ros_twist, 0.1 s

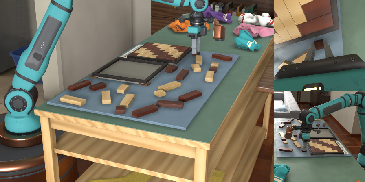R 863 181 32, 0 0 -100, 32 95 0, 29. Camera 938 -1744 612, -17 91 -38, 98 18 -1

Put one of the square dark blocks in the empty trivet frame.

twist: {linear: {x: -0.002, y: 0.000, z: 0.032}, angular: {x: 0.00, y: 0.00, z: 0.00}}
gripper: {position: 0.000}
